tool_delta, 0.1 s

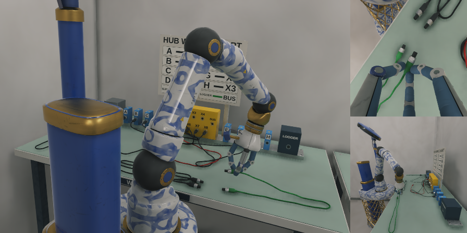R 241 473 906, -25 97 -5, 19 10 98, 8, tips 0 -15 147, 6 9 143, -7 7 144. Base. Camera 545, 2 31 95, 100 -6 0

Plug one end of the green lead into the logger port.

R500501497500500502492t500512494i494491495m507494495 B500500500
